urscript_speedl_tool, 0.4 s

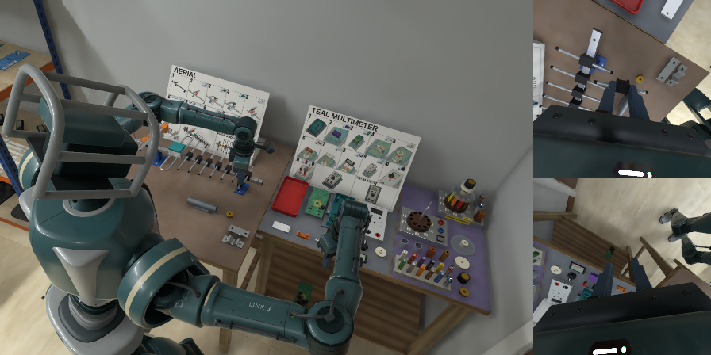R 280 874 561, 0 100 0, -91 0 -41, 32. L 14 916 898, 0 100 -1, -12 -1 -99, 23. Base. Camera 1056, 8 71 70, 99 -11 0

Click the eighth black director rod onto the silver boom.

speedl(in_tool([0.000, 0.000, 0.000, 0.00, 0.00, 0.00]), a=5) # right
rq_move(182) # right
speedl(in_tool([0.121, -0.129, 0.029, 0.00, 0.00, 0.43]), a=5) # left
rq_move(228) # left
set_base([0.000, 0.000, 0.000])
